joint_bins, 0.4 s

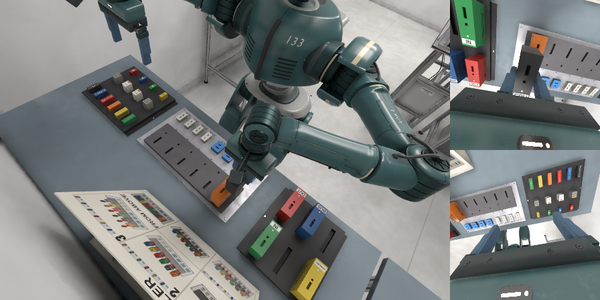R joints 109 47 -75 99 108 -116 57, 422 -229 290, 0 0 -100, 0 -100 0, 110. L joints 99 46 -91 112 -82 93 -113, 415 171 134, 0 0 -100, 0 -100 0, 34. Torso joints 377. Base. Camera 689 271 668, -46 -29 -84, -66 74 11

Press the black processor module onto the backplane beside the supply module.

128 128 128 128 128 128 128 255 119 84 126 100 120 121 143 0 129 128 128 128
